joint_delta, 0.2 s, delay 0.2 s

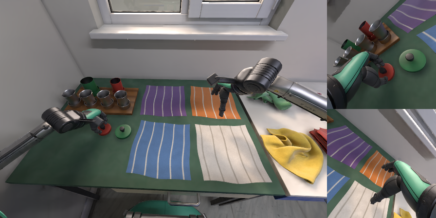R joints 57 60 -53 123 -136 79 -125, 495 -199 943, 0 0 -100, 100 0 0, 96, tips 15 -12 123, 21 106 124, 4 106 125, -13 107 122, -28 104 102. L joints -3 59 -9 121 33 -59 37, 445 305 814, 1 0 -100, -100 0 -1, 35, tips 15 -23 124, 24 -72 125, 6 -73 125, -10 -40 66, -21 -39 59. Torso joints 259. Base. Camera 130 3 1309, 66 3 -75, 4 -100 0

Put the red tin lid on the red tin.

L501499499499499501500494t500497500i500504500m500504500r500500501l500499501 B500500500
